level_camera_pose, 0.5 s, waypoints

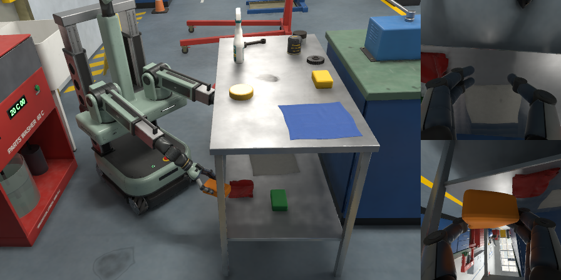R -60 1137 1255, 71 67 -19, 26 0 97, 58, tips 0 -42 146, 12 36 147, -12 31 147. L 39 1141 1600, 0 100 -3, 4 3 100, 58, tips 0 38 145, 12 -36 147, -12 -37 147. Camera 1553, -4 57 82, 100 6 0
R485784564571567481526500597058t500500500i500500500m500500500 L510785650500600497504503600058t500500500i500500500m500500500

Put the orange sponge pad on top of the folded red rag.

R507792586573568509488500599041t500507500i500494500m500495500 L510785651500600498504502600058i500499500
